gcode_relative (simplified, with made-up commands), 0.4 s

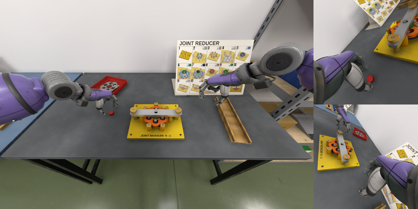R 508 -223 121, 1 0 -100, 71 70 1, 45, tips 14 17 124, 24 77 126, 6 77 125, -10 40 66. L 531 231 39, 0 0 -100, -86 50 0, 45, tips 15 -17 124, 24 -77 125, 6 -77 125, -10 -40 66. Base. Head 0 45. Camera 181 0 418, 71 0 -71, 0 -100 0

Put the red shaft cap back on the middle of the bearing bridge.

T2 G91 G1 X0.1 Y-0.4 Z-17.9 A0.0 B0.0 C0.0 S45.2
